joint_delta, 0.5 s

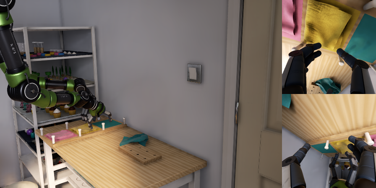R joints -21 8 71 -36 -25 -102, 609 -8 878, 35 39 -85, -91 38 -20, 100, tips 0 -59 146, 12 58 147, -12 58 147. L joints -15 17 64 -24 -49 -140, 608 116 865, -3 -1 -100, 97 26 -3, 40, tips 0 29 146, 12 -28 147, -12 -27 147. Torso joints 788. Base. Camera -136 -1402 1383, 59 78 -21, 80 -61 -3

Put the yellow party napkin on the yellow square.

R500500500500500500501t500500500i500500500m500501500 L502523444490527516500t500500500i500500500m500499500 B500500500
